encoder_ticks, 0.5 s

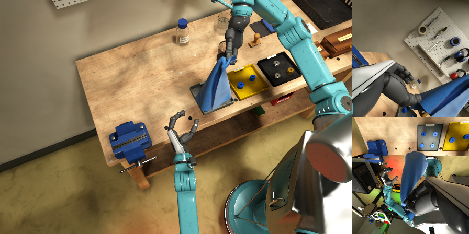R joints 116 50 -63 73 -37 103 -36, 464 -194 1315, -7 100 0, -17 -1 -99, 0, tips 11 42 124, 22 47 125, 2 51 126. L joints 76 35 -73 103 -106 7 -89, 534 -55 1118, -19 -98 3, -98 19 2, 42, tips 15 -19 124, 21 -75 126, 4 -75 125. Torso joints 267. Camera 406 324 1919, 19 -41 -89, -93 -37 -3
3362,2614,1335,2883,1626,3225,1634,0,11,42,124,22,47,125,2,51,126,2917,2449,1222,3222,839,2127,1038,42,15,-19,124,21,-75,126,4,-75,125,267

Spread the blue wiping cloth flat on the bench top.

3361,2616,1335,2884,1626,3224,1633,0,21,77,104,18,23,111,5,36,118,2969,2451,1151,3235,879,2085,1029,32,15,-24,124,21,-70,126,4,-70,125,267
